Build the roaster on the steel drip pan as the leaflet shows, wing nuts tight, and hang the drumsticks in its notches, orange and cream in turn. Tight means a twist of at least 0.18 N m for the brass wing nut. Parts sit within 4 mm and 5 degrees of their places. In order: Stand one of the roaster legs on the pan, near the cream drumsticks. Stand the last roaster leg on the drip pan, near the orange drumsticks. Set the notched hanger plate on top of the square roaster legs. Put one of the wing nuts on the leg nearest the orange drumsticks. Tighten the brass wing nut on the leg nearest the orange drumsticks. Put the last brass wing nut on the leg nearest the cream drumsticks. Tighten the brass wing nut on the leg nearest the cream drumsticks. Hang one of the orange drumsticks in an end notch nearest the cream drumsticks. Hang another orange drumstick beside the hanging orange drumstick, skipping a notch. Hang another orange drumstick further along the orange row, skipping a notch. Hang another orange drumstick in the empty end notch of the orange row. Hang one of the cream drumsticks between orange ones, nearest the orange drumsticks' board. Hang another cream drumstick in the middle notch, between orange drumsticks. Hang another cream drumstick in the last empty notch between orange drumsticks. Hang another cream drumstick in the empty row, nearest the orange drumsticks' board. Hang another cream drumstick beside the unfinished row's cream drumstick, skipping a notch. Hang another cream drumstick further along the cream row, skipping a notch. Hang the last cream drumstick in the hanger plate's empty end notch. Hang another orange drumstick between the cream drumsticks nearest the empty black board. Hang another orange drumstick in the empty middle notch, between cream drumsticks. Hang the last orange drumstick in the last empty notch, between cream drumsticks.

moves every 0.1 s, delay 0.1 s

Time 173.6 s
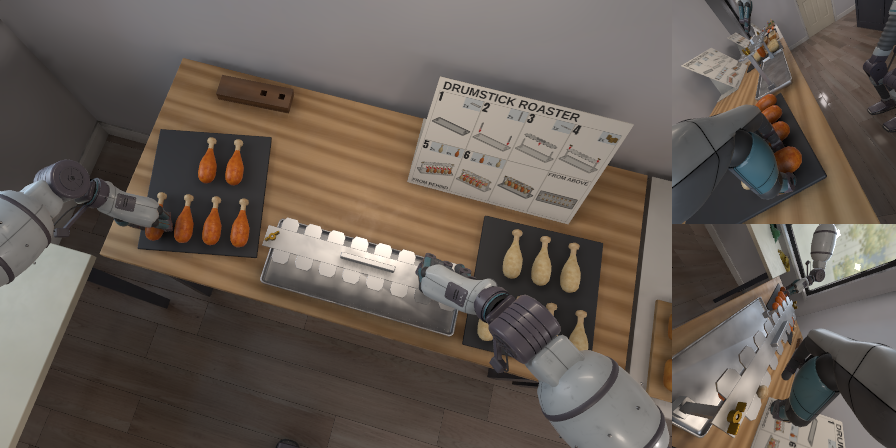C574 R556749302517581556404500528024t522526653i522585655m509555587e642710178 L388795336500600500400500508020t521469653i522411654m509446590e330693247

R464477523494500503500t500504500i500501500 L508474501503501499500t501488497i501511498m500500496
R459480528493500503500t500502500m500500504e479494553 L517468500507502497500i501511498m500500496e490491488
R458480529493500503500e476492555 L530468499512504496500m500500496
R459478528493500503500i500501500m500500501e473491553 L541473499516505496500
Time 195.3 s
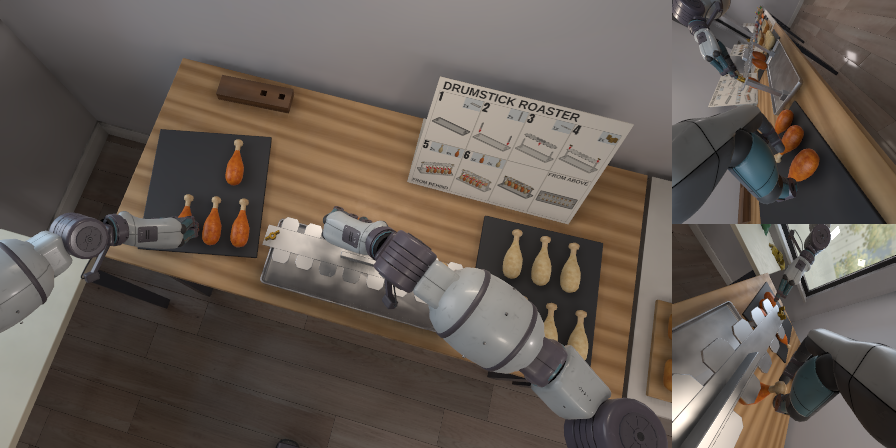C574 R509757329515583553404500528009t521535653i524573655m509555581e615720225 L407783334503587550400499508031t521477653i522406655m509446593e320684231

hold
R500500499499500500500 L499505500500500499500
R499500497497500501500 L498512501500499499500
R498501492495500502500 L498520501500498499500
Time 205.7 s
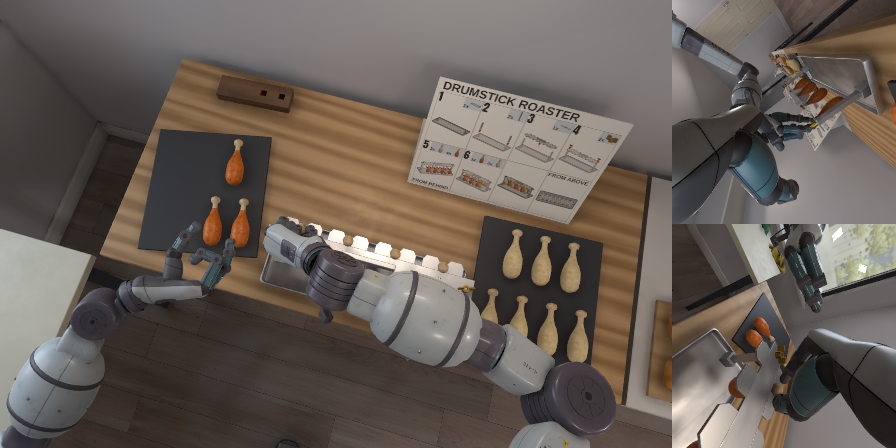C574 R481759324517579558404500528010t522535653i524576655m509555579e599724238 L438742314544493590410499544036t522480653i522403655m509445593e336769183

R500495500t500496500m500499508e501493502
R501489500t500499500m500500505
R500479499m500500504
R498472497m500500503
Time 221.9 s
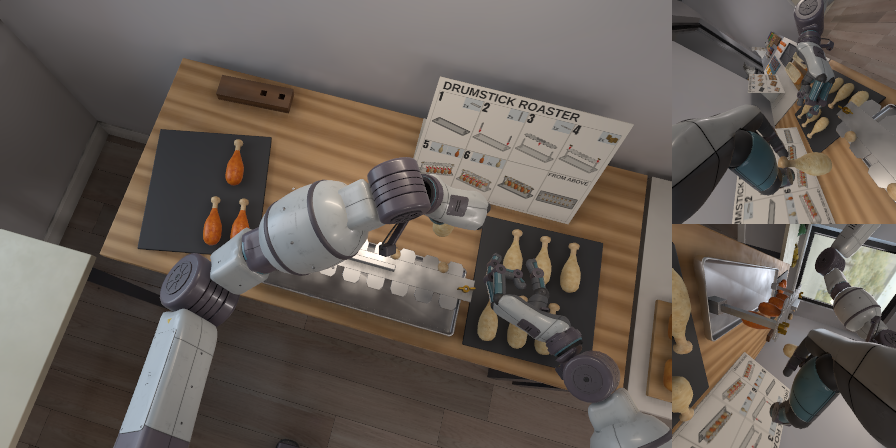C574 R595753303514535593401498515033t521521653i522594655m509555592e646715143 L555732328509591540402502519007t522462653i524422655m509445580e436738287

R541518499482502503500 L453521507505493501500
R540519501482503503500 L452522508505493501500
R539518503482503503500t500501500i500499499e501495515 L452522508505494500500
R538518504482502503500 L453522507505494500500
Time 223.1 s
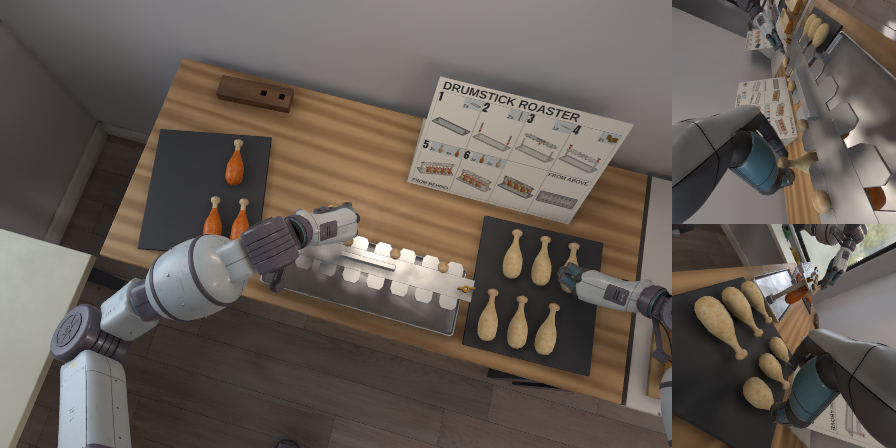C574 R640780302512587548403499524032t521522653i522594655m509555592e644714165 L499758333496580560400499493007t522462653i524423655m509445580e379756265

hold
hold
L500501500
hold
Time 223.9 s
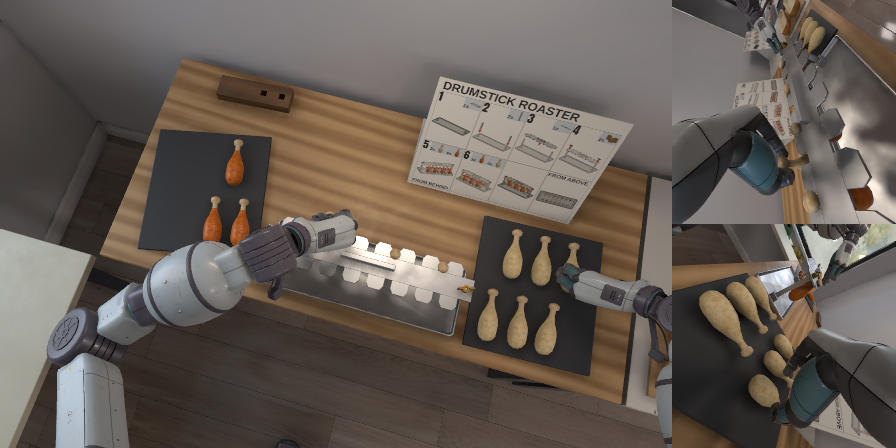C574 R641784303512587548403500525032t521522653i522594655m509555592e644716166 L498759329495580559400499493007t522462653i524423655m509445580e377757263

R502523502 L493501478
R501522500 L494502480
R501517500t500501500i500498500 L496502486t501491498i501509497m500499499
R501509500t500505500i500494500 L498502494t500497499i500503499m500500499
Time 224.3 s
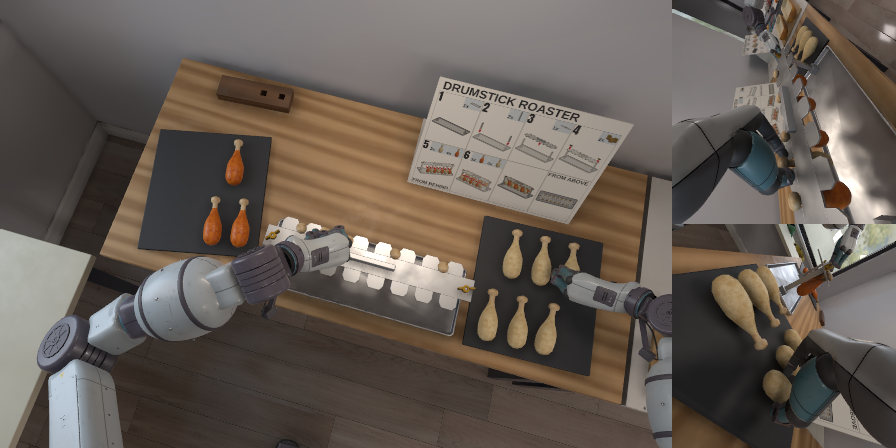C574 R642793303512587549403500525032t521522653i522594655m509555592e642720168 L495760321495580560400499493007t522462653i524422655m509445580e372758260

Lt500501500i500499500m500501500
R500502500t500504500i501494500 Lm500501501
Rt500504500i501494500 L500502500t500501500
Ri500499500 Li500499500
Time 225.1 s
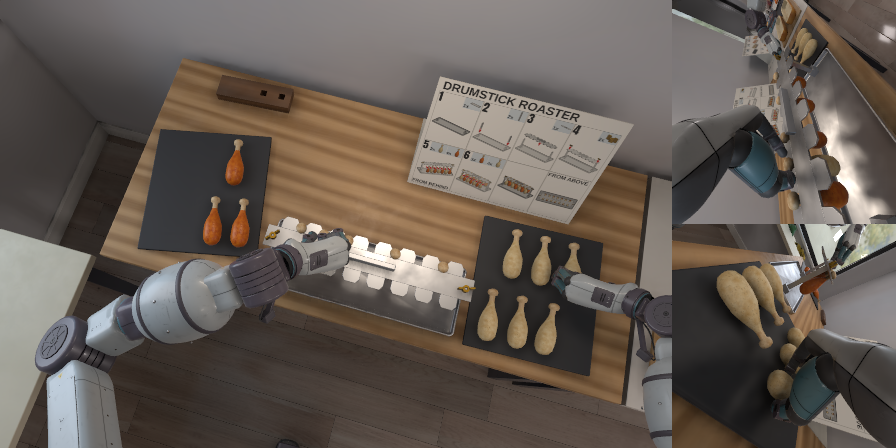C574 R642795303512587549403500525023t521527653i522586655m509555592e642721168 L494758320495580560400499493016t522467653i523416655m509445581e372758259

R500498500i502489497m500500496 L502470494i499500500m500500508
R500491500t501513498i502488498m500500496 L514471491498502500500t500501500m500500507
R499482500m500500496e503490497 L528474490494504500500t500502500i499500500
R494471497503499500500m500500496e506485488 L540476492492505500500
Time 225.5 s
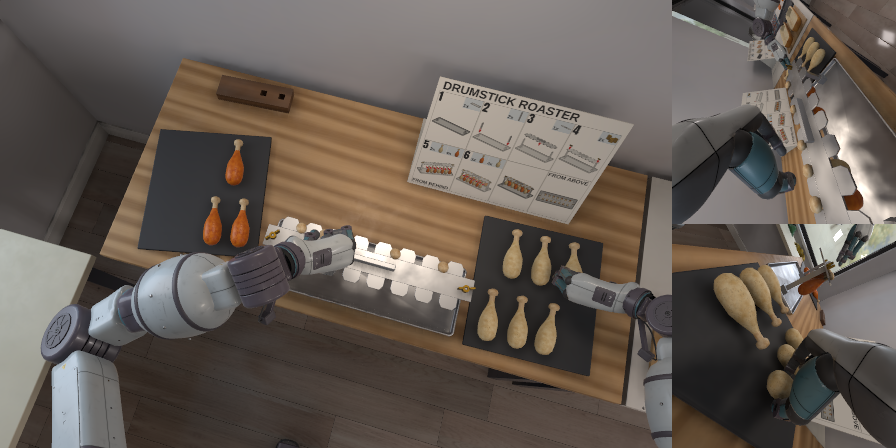C574 R642792303512586549403500525021t522528653i523585655m509554586e642721168 L498746317497581558400499495018t522469653i523415655m509446591e376754265

R485463494507499499500i501487497m500500496e507483477 L546476492491506500500m499500501
R475462487512498498500 L547476491491506500500t500501500i500499500
R467464480516498497500m500500496 L546474490491506499500t500501500m500500501
R462469476518498497500 L546478488491506499500i500499500
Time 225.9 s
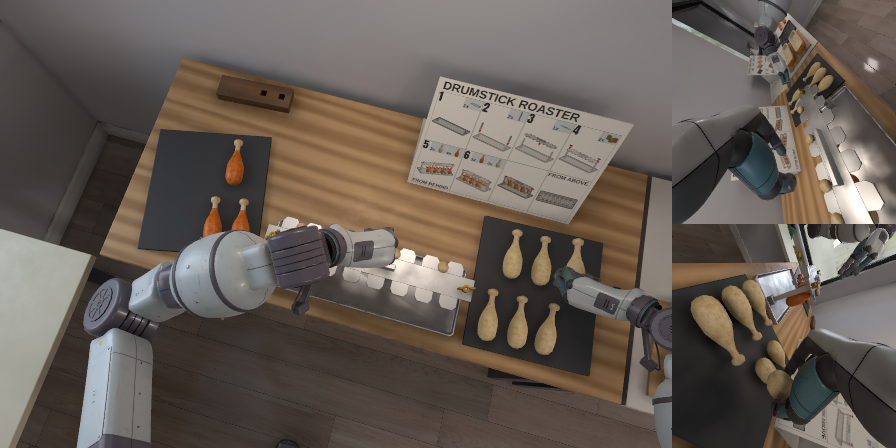C574 R634777300514579560403500523021t522528653i523585655m509554582e645714158 L518736313501588547400499504020t521470653i522414655m508446592e396749277

R461467478518497497500 L547477489491506499500t500501500
R463467480518497497500m500502499 L547478490491506499500t500502500i500499500
R464467480518497497500 L547478491491506499500t500501500
R463467479519497497500 L546477491491506499500t500502500i500498500
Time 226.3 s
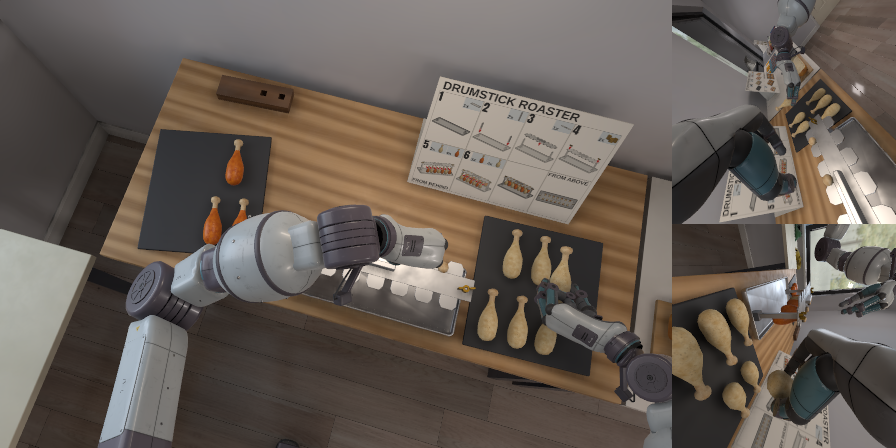C574 R618762292516560578402499520022t522528653i523585655m509555579e647706139 L539726308506594534401501513022t521471653i523413655m509446593e419742284

R462469480518497497500 L543477492492506499500t500501500i500499500
R469480487514497498500 L532482494494505499500t500502500i499498500
R478490495510498499500 L522489497496503499500
R482495499508498499500 L517493499496502499500e510487505
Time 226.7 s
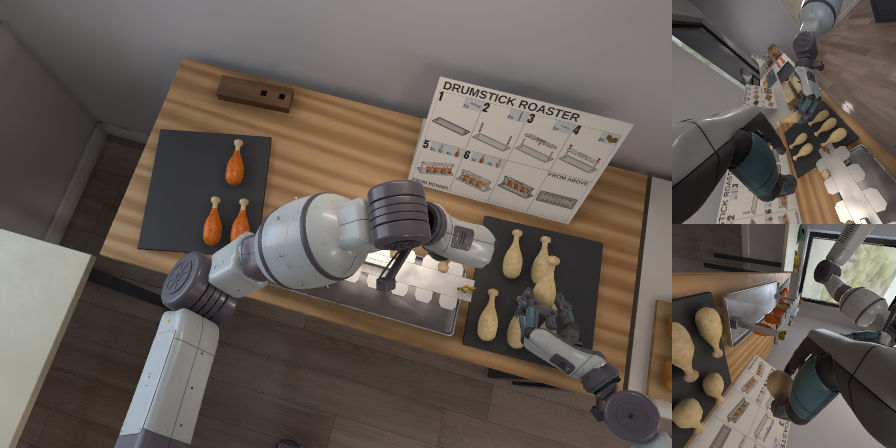C574 R604750285515540590401499517022t522528653i523585655m509556579e646699127 L555718304508597522402504521024t521473653i522411655m509446593e438735287

R482494500507498499500 L516493499497502499500e505481507
R483494499507499499500 L515492499497502499500e508485505
R485495499506499499500 L512495498498502499500
R488499500504499499500 L508500498
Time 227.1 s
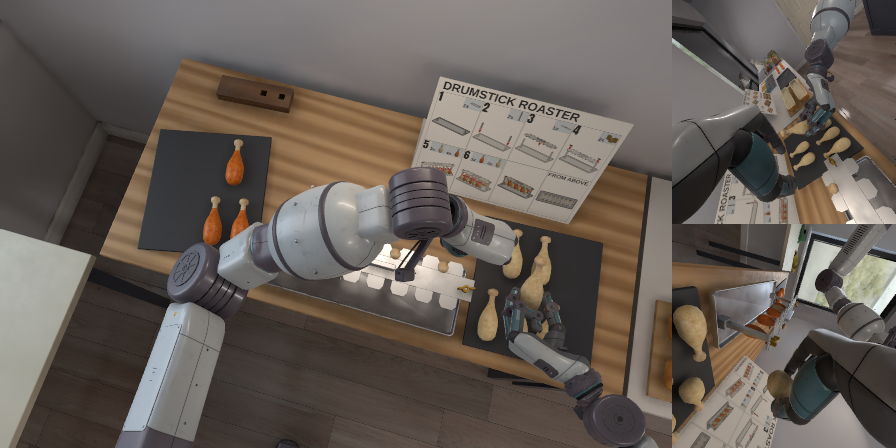C574 R596748284514530594401499515022t522528653i523585655m509556579e646700126 L562715303510598517403505524025t521473653i522410655m509446593e442728289

R491498501504499499500e498515498 L505501500499501500500
R493499500503499500500e497518496 L503503501
R493501499503500500500e497517496 L502504501
R492501499504500500500 L503504500
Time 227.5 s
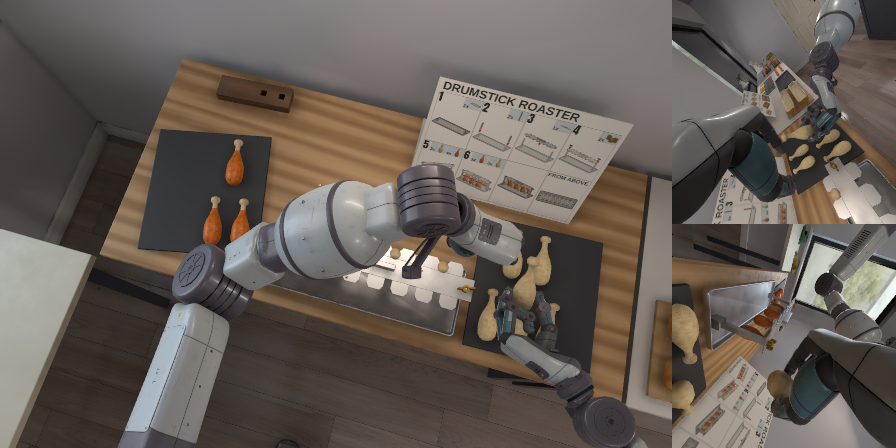C574 R593747285514526596401499514022t522528653i523584655m509556579e645704125 L564716303510598516403506525025t521473653i522410655m509446593e445728289

R492498500504500499500 L504502499
R492499500503499499500 L504502499499500499500
R492499501503499500500 L503503500
R492500501503500500500 L503503501499501500500
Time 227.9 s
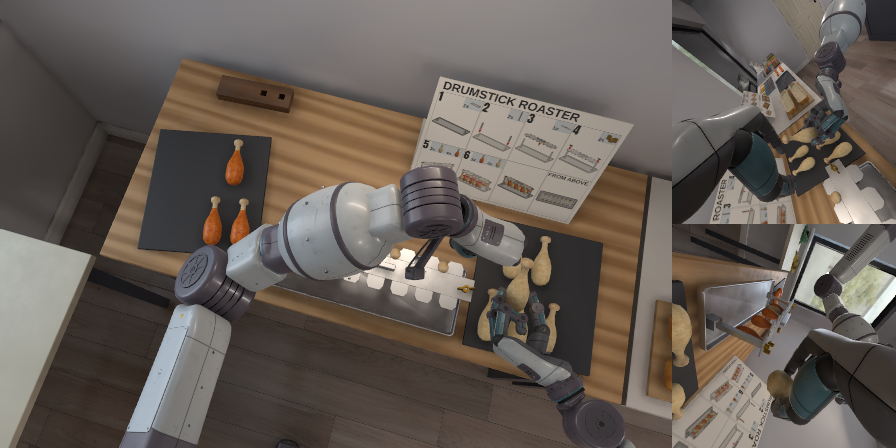C574 R589746284513521597401500513022t522528653i523584655m509556579e644710124 L566717303510598515403506525025t521473653i522410655m509446593e446729289

R492500500503500499500 L504503500
R492500499 L504503499
R493499500502500500500 L504503499
R486500502505499500500 L503505500
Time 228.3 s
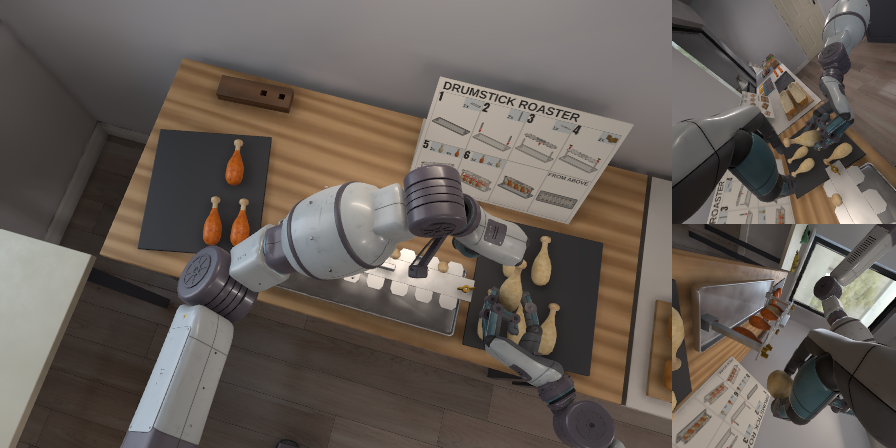C574 R586746285513517598401500513022t522528653i523584655m509556579e644714124 L568718303510598514404506526025t521473653i522410655m509446593e447729288

R468506506511498499500 L502511501
R457507511514498498500 L502513502
R460499514514499498500 L501509502
R470488515511499499500e483544517
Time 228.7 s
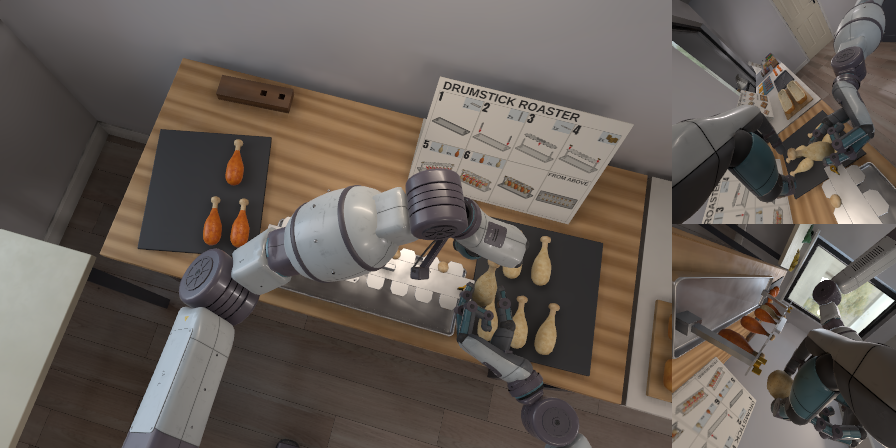C574 R572747288511501599401500511022t522528653i523584655m509556579e638734127 L569723303510598514404506526025t521473653i522410655m509446593e447731288

R485484512506499499500e495516516
R496483509e505494513
R501489504500500500500e505491507
R501497501
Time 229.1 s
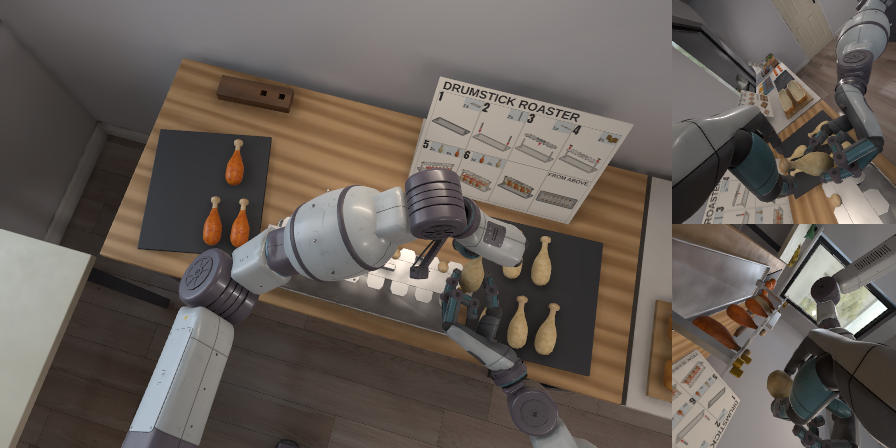C574 R567740293511493599401500511022t522528653i523584655m509556579e635743134 L569723303510598514404506526025t521473653i522410655m509446593e447732288

hold
hold
hold
hold
hold
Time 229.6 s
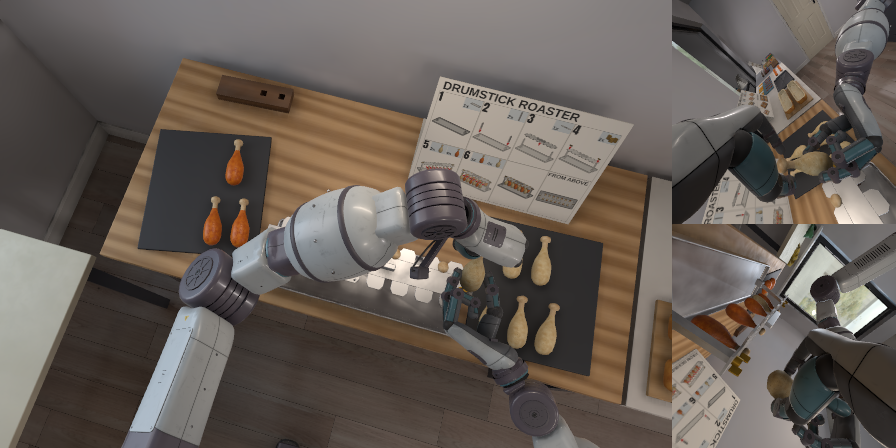C574 R567740293511493599401500511022t522528653i523584655m509556579e635742134 L569723303510598514404506526025t521473653i522410655m509446593e447732288

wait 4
L499497501t500496500i500504500
L499495502t500497500
L499496502t501493499i501508498m500500498
Lt500498500i500503500m499500500
L500501500t500497500i501505500m500500501
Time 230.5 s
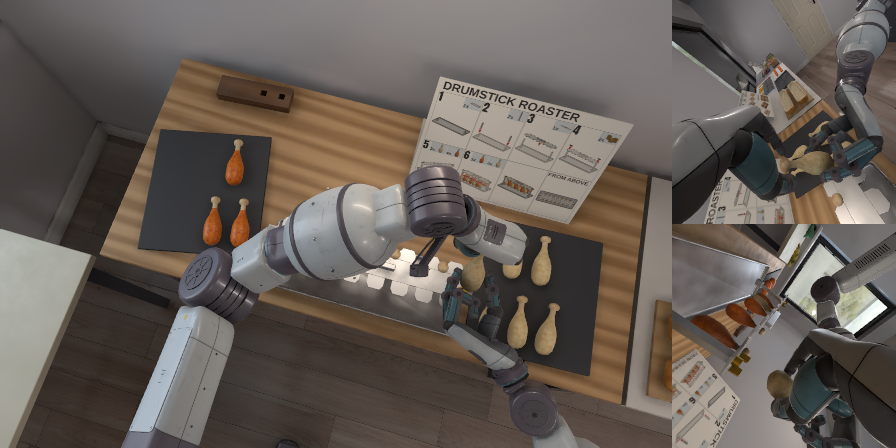C574 R567740293511493599401500511022t522528653i523584655m509556579e635742134 L568721304510598514404506526019t521470653i523415655m509446592e447731288

Lt499498501i500502501m500500501
Lt500497500i501505500
Lt500496500i500505500
Lt500495500i500506500
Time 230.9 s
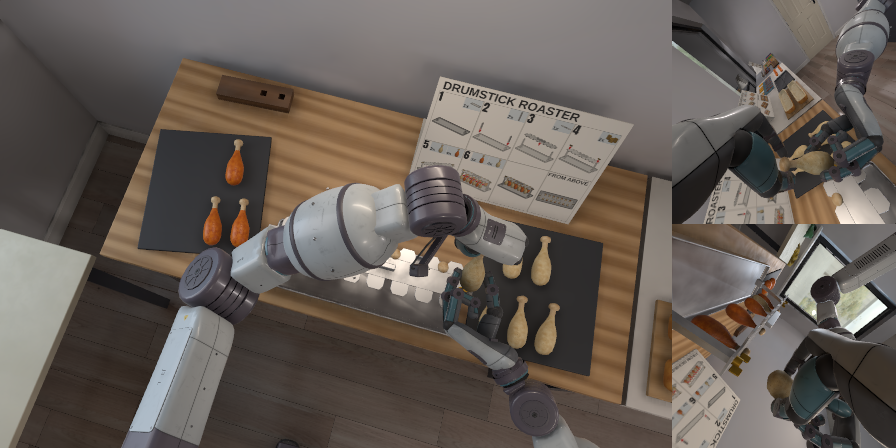C574 R567740293511493599401500511022t522528653i523584655m509556579e635742134 L568722304510598514404506526013t521466653i523419655m509446593e447731288

Li501505500
Lt500498499i500503499
Lt501494498i501507497m500500497
Rt500509498i501491498 Lt501489497i502511496m500501496
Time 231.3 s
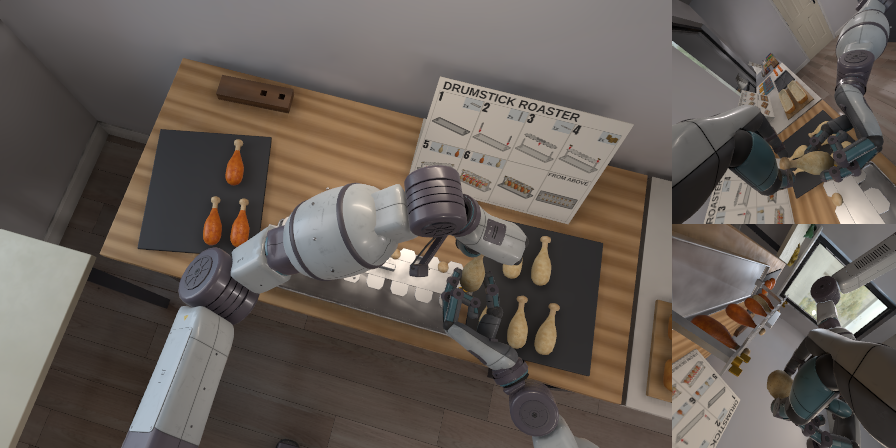C574 R567740293511493599401500511022t522528653i523584655m509556579e635742134 L568722304510598514404506526010t521465654i524423655m509446593e447731288

R500500499t500503499i500497499 Lm500500496
R500500498t500499500i500501500 Lt501489497i502511497m500500496
Lm500500496
R500501498t500499500 Lm500500496
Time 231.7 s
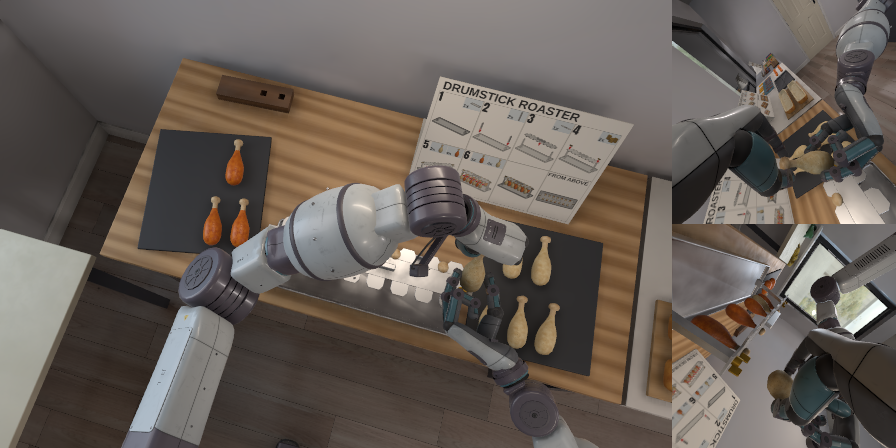C574 R567740293511493599401500511024t522527653i522586655m509556579e635742134 L568722304510598514404506526008t522464653i524424654m509446588e447731288

R499502492t500499500i500501500 Lm500500496
R498503483t500497500i499503500
R499502474499500500500t500494500i499508499m500499504e494502472 Lm500500496
R500503467498500500500t500492500i499510499m500498508e494498465
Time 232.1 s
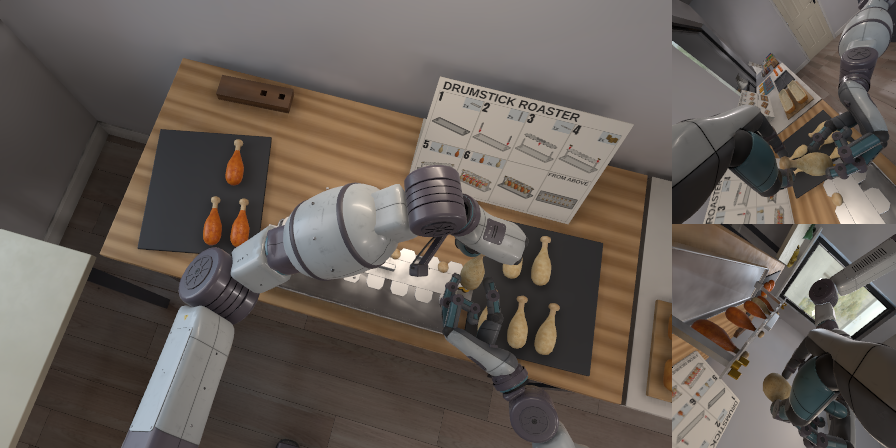C574 R566741289511494599401500511026t522525653i522588655m509556579e634743130 L568722304510598514404506526008t522463653i524424655m509446583e447731288

R504505469495501501500t500500499i500501500m500498509 L497499500t501493499i501508498m500499497
R512509479489501502500t500499500i500501500m499499508 L491501505501500500500t501497500i500505499
R520510490485501503500t500499500i500501500m499500506 L481501513504500500500m500499500
R524513496482502503500 L468505522506500499500m500500501
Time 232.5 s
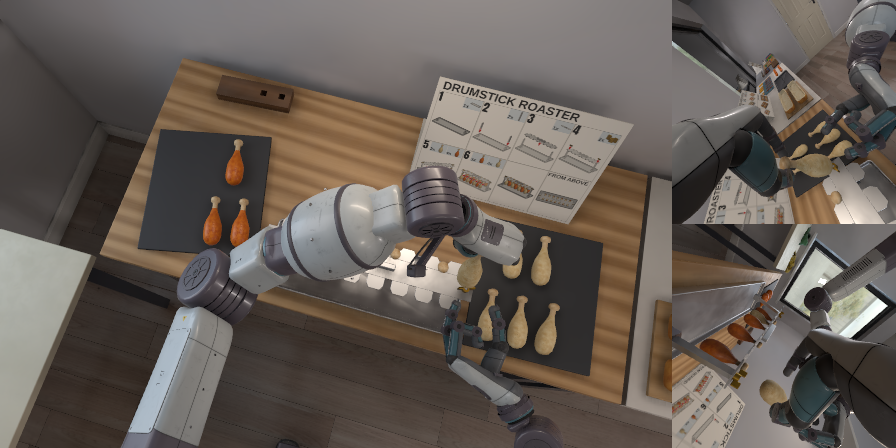C574 R569744276511503599401499511032t522521653i522593655m509554589e636733118 L567721304511598515404506526009t522464653i524423655m509445579e445731288

R525514497482502503500t500500501i500501500 L458507528508500499500m500500502
R526513496482502503500t500501500m500500501 L453506529509500499500
R528514495482502503500 L453506528509501499500t500494499
R530511496482502503500 L455507526509501499500t500493498i501506498
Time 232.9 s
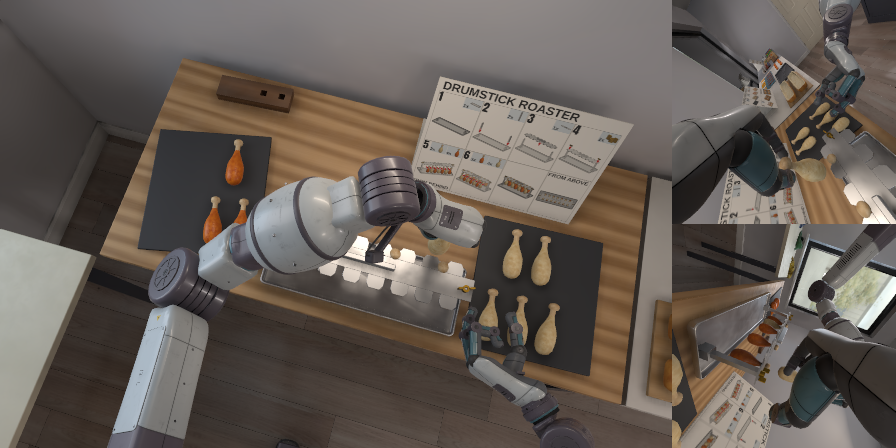C574 R579751275513529595401498514035t521520654i521596655m508554592e644706120 L550724316512596526404505526010t522464653i524424655m509445581e429734288

R530512496482502503500i500499500 L457514524510500500500i501507498m500500499
R530513495482502503500 L461524520511500500500
R529514495481502503500t500501500 L468534515512500499500t500493498
R528513497481502503500 L482545510511500499500m500499499
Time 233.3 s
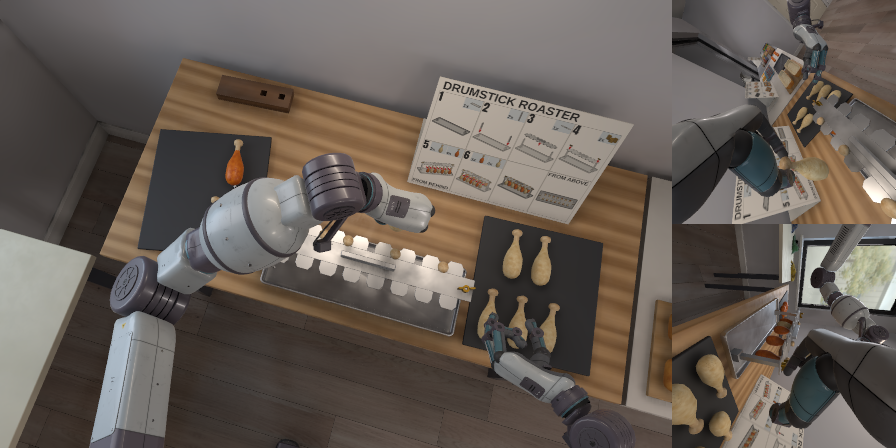C574 R592757273513553584401497517034t521520653i522595655m508554592e645696122 L532730327514590541404502528009t522464653i524424655m509445581e410739285

R528513498482502503500i500499500 L492551504510500499500
R528514497482502503500 L496553498509500499500t501492498i501509498m500500499
R527514496482502503500t500501500 L495544492507500499500t501491498m500500499
R525514497482502503500 L494528486504500500500t501490498i502511497
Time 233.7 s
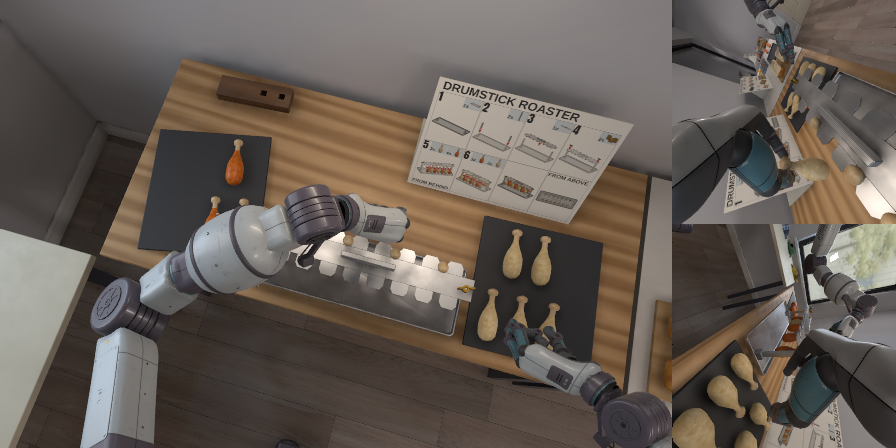C574 R604764270511575566402497520033t521521653i522595655m508554592e645703124 L526751330515583554404500528009t522464653i524424655m509444580e399751276

R524513498481502503500i500499500 L495512486t501489498
R525514499481502503500 L497504492i502512497
R525517500482501503500 Lt501488497
R524522501483501503500
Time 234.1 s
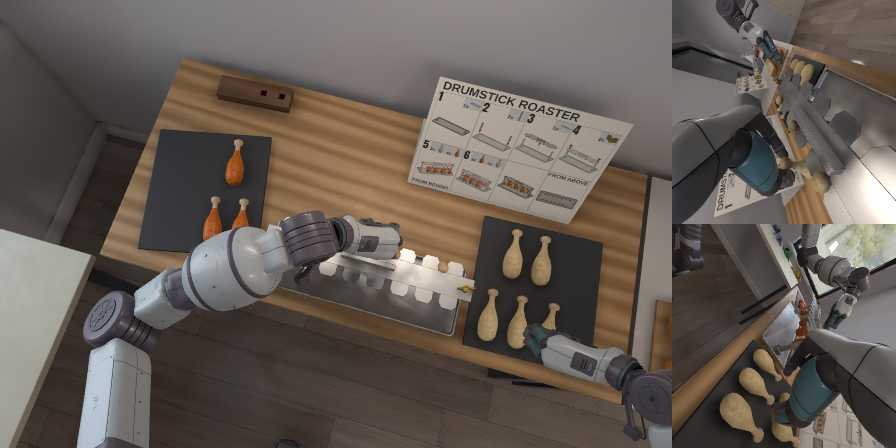C574 R615770268508590543403498523032t522522653i522594655m508554592e644716132 L524758325515581557404499528009t522463653i524424655m509444579e394756272

R519525501486501502500 Li502512496
R510523501492501500500 L500500500
R502517501
R499509500
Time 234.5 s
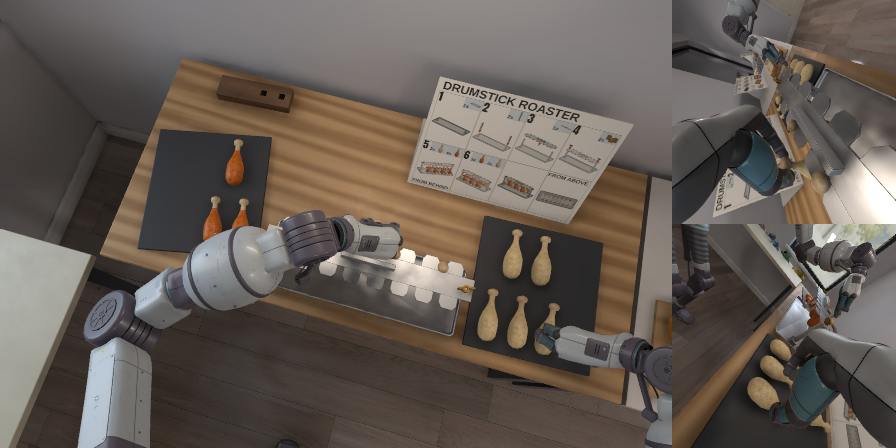C574 R623780268505597525403499525032t522522653i522594655m508554592e643726141 L524759325515581557404499528008t522463653i524424655m509444579e394756272

hold
hold
hold
R499504500500503500500 L499500498498500499500
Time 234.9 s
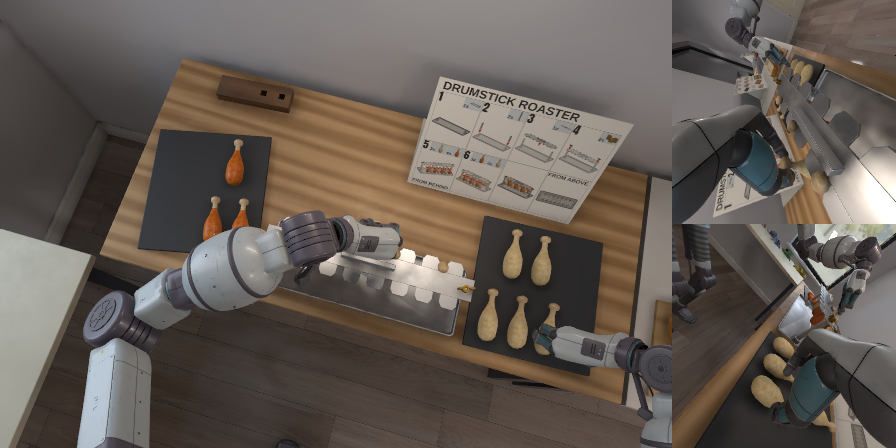C574 R623782268506597525403500525032t522522653i522594655m508554592e642727141 L524759325515581557404499528008t522463653i524424655m509444579e394756272

R499509499500506500500 L498499494496500499500
R498517499500508500500 L495498488495500499500
R497522500501508500500e500499493 L494498483494500499500
R497524499501505500500 L494500480495500499500
